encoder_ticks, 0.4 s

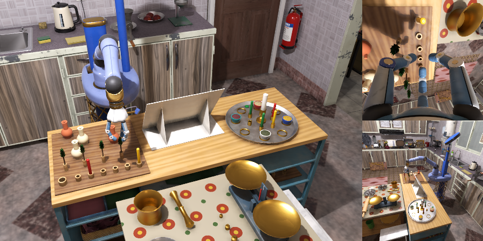R joints -4 48 -13 57 10 64 25, 703 -37 196, 19 -4 -98, 83 -53 18, 31, tips 0 -23 146, 20 11 146, -20 12 146. Torso joints 592. Base. Camera 1935 -182 1176, -76 27 -59, 34 94 0
2005,2597,1896,2702,2158,2775,2328,31,0,-23,146,20,11,146,-20,12,146,592,0,0,2048

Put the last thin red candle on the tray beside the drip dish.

2109,2639,1927,2643,2128,2773,2095,31,0,-23,146,20,12,147,-20,12,146,592,0,0,2048
